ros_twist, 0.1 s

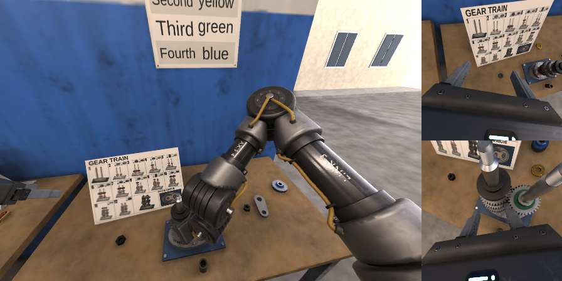R 420 8 965, 47 31 -83, 55 -84 0, 53. L 514 410 1116, 59 -27 -77, -41 -91 0, 88. Base. Head -11 30. Camera 139 -17 1449, 85 -17 -50, -20 -98 0

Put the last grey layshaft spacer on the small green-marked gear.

right_twist: {linear: {x: -0.057, y: -0.007, z: -0.063}, angular: {x: 0.06, y: -0.09, z: 0.68}}
right_gripper: {position: 0.053}
left_twist: {linear: {x: 0.000, y: 0.000, z: 0.000}, angular: {x: 0.00, y: 0.00, z: 0.00}}
left_gripper: {position: 0.088}
cmd_vel: {linear: {x: 0.000, y: 0.000}, angular: {z: 0.00}}
head: {pan: 0.00, tilt: 0.00}
